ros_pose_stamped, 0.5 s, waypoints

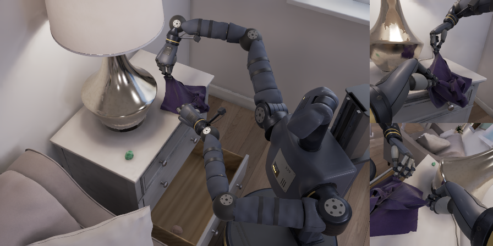R 386 -586 868, 1 2 -100, 70 72 2, 0, tips 15 53 120, 24 56 127, 5 38 118, -10 43 56, -22 41 51. L 334 -433 796, -24 -76 -61, -66 58 -47, 0, tips 13 -42 126, 25 -47 125, 6 -52 128, -12 -74 122, -22 -42 51. Camera 692 661 2007, -19 -63 -75, -96 28 1
right_pose: {position: {x: 0.3857, y: -0.5860, z: 0.8677}, orientation: {x: 0.376, y: 0.927, z: 0.010, w: 0.003}}
right_gripper: {position: 0.0000}
right_thumb: {thumb_x: 0.0146, thumb_y: 0.0531, thumb_z: 0.1203}
right_index: {index_x: 0.0244, index_y: 0.0556, index_z: 0.1266}
right_middle: {middle_x: 0.0050, middle_y: 0.0385, middle_z: 0.1182}
right_ring: {ring_x: -0.0100, ring_y: 0.0432, ring_z: 0.0560}
right_little: {little_x: -0.0221, little_y: 0.0415, little_z: 0.0510}
left_pose: {position: {x: 0.3337, y: -0.4328, z: 0.7961}, orientation: {x: 0.280, y: -0.851, z: 0.360, w: 0.259}}
left_gripper: {position: 0.0000}
left_thumb: {thumb_x: 0.0132, thumb_y: -0.0419, thumb_z: 0.1255}
left_index: {index_x: 0.0250, index_y: -0.0473, index_z: 0.1248}
left_middle: {middle_x: 0.0065, middle_y: -0.0523, middle_z: 0.1276}
left_ring: {ring_x: -0.0124, ring_y: -0.0738, ring_z: 0.1221}
left_little: {little_x: -0.0216, little_y: -0.0418, little_z: 0.0511}

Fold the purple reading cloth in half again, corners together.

right_pose: {position: {x: 0.3931, y: -0.5682, z: 0.9134}, orientation: {x: 0.376, y: 0.927, z: 0.010, w: 0.002}}
right_thumb: {thumb_x: 0.0190, thumb_y: 0.0737, thumb_z: 0.1078}
right_index: {index_x: 0.0195, index_y: 0.0346, index_z: 0.1175}
right_middle: {middle_x: 0.0050, middle_y: 0.0369, middle_z: 0.1169}
right_ring: {ring_x: -0.0101, ring_y: 0.0434, ring_z: 0.0559}
right_little: {little_x: -0.0216, little_y: 0.0421, little_z: 0.0517}
left_pose: {position: {x: 0.3337, y: -0.4325, z: 0.7962}, orientation: {x: 0.280, y: -0.851, z: 0.360, w: 0.259}}
left_thumb: {thumb_x: 0.0198, thumb_y: -0.0804, thumb_z: 0.1063}
left_index: {index_x: 0.0177, index_y: -0.0312, index_z: 0.1164}
left_middle: {middle_x: 0.0040, middle_y: -0.0300, middle_z: 0.1141}
left_ring: {ring_x: -0.0124, ring_y: -0.0737, ring_z: 0.1221}
left_little: {little_x: -0.0213, little_y: -0.0410, little_z: 0.0513}
